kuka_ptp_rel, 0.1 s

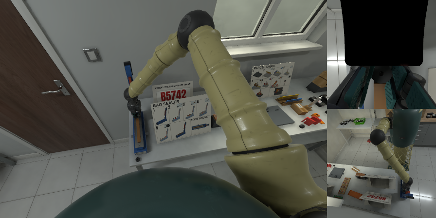R joints 110 -3 36 92 -71 -36 93, 739 108 107, 14 1 -99, -23 -97 -4, 23. Torso joints 803. Base. Head -8 49. Camera 127 -11 849, 65 -9 -76, -13 -99 0

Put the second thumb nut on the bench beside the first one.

PTP_REL {A1 -0.19, A2 0.11, A3 0.10, A4 0.21, A5 -1.12, A6 0.34, A7 -1.76}
GRIP(18.7)
SET_torso({t1 1.6})
